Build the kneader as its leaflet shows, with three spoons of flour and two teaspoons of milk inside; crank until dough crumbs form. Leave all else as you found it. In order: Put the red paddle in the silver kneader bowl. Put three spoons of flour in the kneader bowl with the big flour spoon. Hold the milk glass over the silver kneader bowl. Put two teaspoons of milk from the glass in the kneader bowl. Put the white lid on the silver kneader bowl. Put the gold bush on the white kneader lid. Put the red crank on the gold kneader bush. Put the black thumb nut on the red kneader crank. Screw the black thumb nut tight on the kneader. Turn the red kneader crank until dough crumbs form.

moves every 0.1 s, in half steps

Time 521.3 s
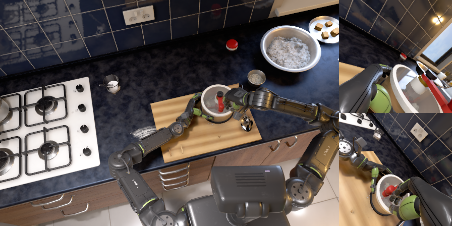C563 R550773392500600501437499578005t515537625i524556625m506557626r490540566l478539559e639743360 L531800412594526524524500403096t515524616i521387621m504389623r488387618l473397603e439767329

R410496498
R415498529
R421500551
R436500573
R454498590e440498519
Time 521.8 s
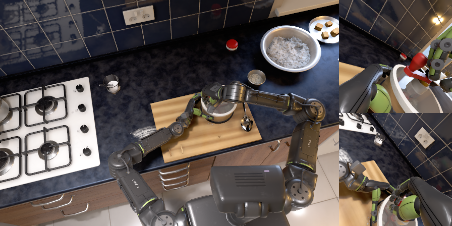C563 R528773402501600500437501578003t515538624i524556625m506555625r490540566l478539559e617743371 L531800412594526524524500403096t515524616i521388621m504389623r488387618l473397603e439767329

R482496602m500502500e457496511
R510496606e473500507
R539496600e496504501
R561494589e510502497
R580496563e533506491
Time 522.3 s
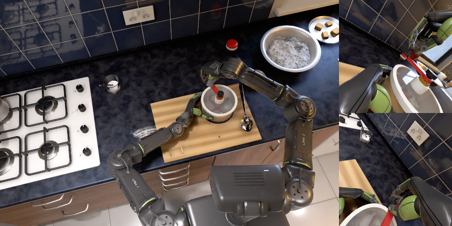C563 R532773429501600499437501578004t516537624i524556625m506557625r490540566l478539559e611742373 L531800412594526524524500403096t515524616i521388621m504389623r488387618l473397603e439767329

R589492535t499500500
R593496502m500499500
R590502475
R580502447
R567500425
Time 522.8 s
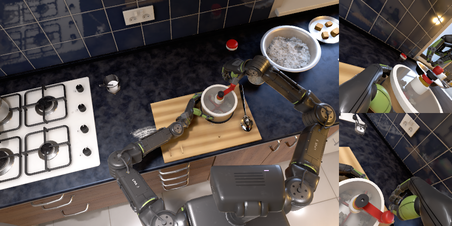C563 R555772428500600501437499578003t515538624i524556625m506556625r490540566l478539559e630745365 L531800412594526524524500403096t515525616i521388621m503389623r488387618l473397603e439767329

R548498409t499498500e573500455
R530496397e560494457 Lt500498500i500507502m501502500r500501500
R500496394
R473498394
R449498408
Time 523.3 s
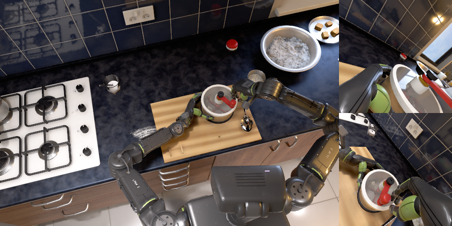C563 R560772401500600501437499578005t514537624i524558626m506556625r490540566l478539559e644745355 L532800412594526523524500403096t515524616i521387621m504389623r488388618l473397603e439767329

R432500428t501500500
R419500455
R413500481
R412500514t500501500e419492545
R415500539e418494539
